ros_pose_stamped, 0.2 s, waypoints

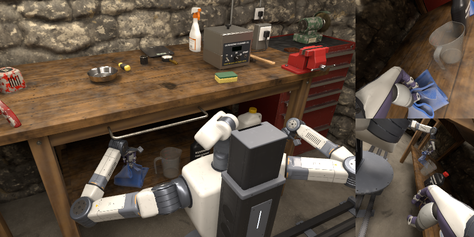R 198 -394 621, 0 -2 -100, 50 87 -1, 30, tips 15 24 125, 21 70 126, 4 69 125, -13 70 121, -28 72 109. L 532 239 561, -1 1 -100, -83 56 1, 3, tips 15 -34 125, 21 -52 126, 4 -52 127, -12 -47 122, -28 -49 109. Base. Camera -574 456 1477, 79 -35 -50, -41 -91 -2
right_pose: {position: {x: 0.1976, y: -0.3936, z: 0.6206}, orientation: {x: 0.256, y: 0.967, z: -0.007, w: 0.004}}
right_gripper: {position: 0.0302}
right_thumb: {thumb_x: 0.0150, thumb_y: 0.0243, thumb_z: 0.1245}
right_index: {index_x: 0.0208, index_y: 0.0697, index_z: 0.1258}
right_middle: {middle_x: 0.0042, middle_y: 0.0693, middle_z: 0.1255}
right_ring: {ring_x: -0.0126, ring_y: 0.0695, ring_z: 0.1213}
right_little: {little_x: -0.0280, little_y: 0.0719, little_z: 0.1093}
left_pose: {position: {x: 0.5317, y: 0.2387, z: 0.5607}, orientation: {x: 0.468, y: -0.883, z: -0.005, w: 0.003}}
left_gripper: {position: 0.0031}
left_thumb: {thumb_x: 0.0150, thumb_y: -0.0340, thumb_z: 0.1252}
left_index: {index_x: 0.0214, index_y: -0.0518, index_z: 0.1261}
left_middle: {middle_x: 0.0036, middle_y: -0.0525, middle_z: 0.1265}
left_ring: {ring_x: -0.0124, ring_y: -0.0475, ring_z: 0.1221}
left_little: {little_x: -0.0279, little_y: -0.0491, little_z: 0.1087}
base: {forward: 0.0000, left: 0.0000, turn_left: 0.000}

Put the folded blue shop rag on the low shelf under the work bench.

right_pose: {position: {x: 0.1977, y: -0.3937, z: 0.6205}, orientation: {x: 0.256, y: 0.967, z: -0.007, w: 0.003}}
right_gripper: {position: 0.0301}
right_thumb: {thumb_x: 0.0149, thumb_y: 0.0239, thumb_z: 0.1245}
right_index: {index_x: 0.0208, index_y: 0.0704, index_z: 0.1257}
right_little: {little_x: -0.0279, little_y: 0.0718, little_z: 0.1093}
left_pose: {position: {x: 0.5213, y: 0.2457, z: 0.5512}, orientation: {x: 0.469, y: -0.883, z: -0.003, w: 0.005}}
left_gripper: {position: 0.0000}
left_thumb: {thumb_x: 0.0170, thumb_y: -0.0590, thumb_z: 0.1161}
left_index: {index_x: 0.0196, index_y: -0.0369, index_z: 0.1201}
left_middle: {middle_x: 0.0044, middle_y: -0.0446, middle_z: 0.1227}
left_ring: {ring_x: -0.0123, ring_y: -0.0481, ring_z: 0.1220}
left_little: {little_x: -0.0278, little_y: -0.0490, little_z: 0.1087}
